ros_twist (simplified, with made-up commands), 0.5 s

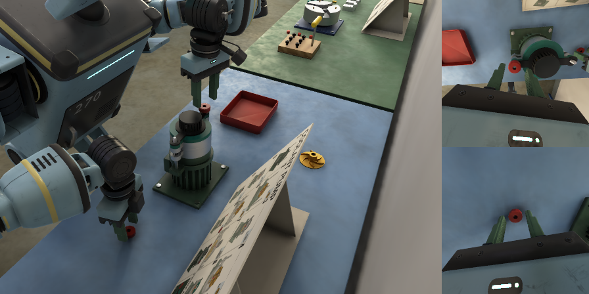R 383 -249 28, 1 0 -100, -23 97 0, 42. L 415 41 223, -1 0 -100, -28 -96 0, 43. Base. Camera 793 -615 707, -34 68 -65, 88 47 3

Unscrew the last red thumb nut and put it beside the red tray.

right_twist: {linear: {x: 0.000, y: 0.000, z: 0.055}, angular: {x: 0.00, y: 0.00, z: 0.00}}
right_gripper: {position: 0.042}
left_twist: {linear: {x: 0.000, y: 0.002, z: -0.042}, angular: {x: 0.00, y: 0.00, z: 0.00}}
left_gripper: {position: 0.043}
cmd_vel: {linear: {x: 0.000, y: 0.000}, angular: {z: 0.000}}
